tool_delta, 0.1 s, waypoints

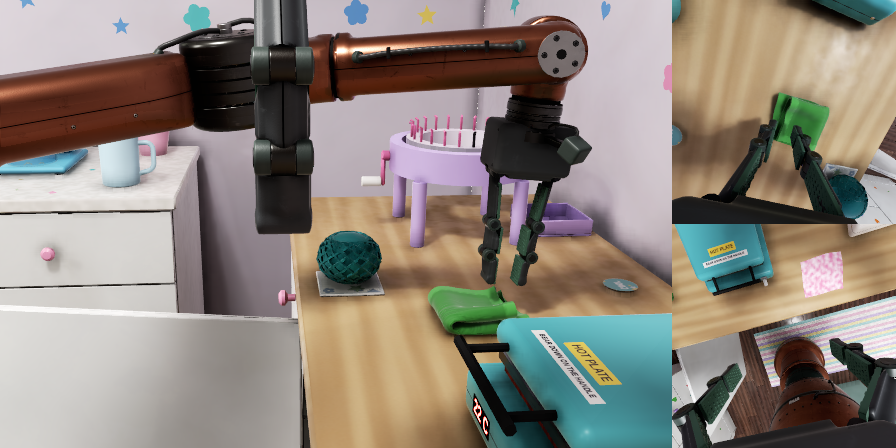R -30 104 388, 0 100 0, 9 0 -100, 138. L 217 314 822, -9 100 -1, -99 -9 -12, 27. Camera 1145, 0 30 95, 100 -1 0

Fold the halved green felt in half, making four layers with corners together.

R500499500 L487494533499500500504
